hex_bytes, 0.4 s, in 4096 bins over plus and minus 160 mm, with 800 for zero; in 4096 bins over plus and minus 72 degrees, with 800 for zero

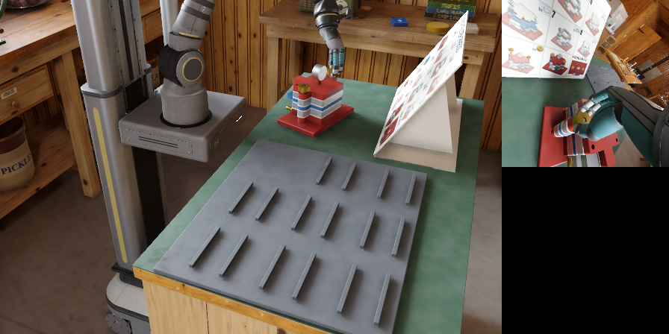R 229 534 1302, 1 100 0, 15 0 -99, 17, tips 11 25 104, 19 52 105, 4 57 106. Base. Camera 657, 0 55 84, 100 1 0

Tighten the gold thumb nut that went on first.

7F87FB7FF800800800B1E8027BC8048008418117FF8417FB800800800
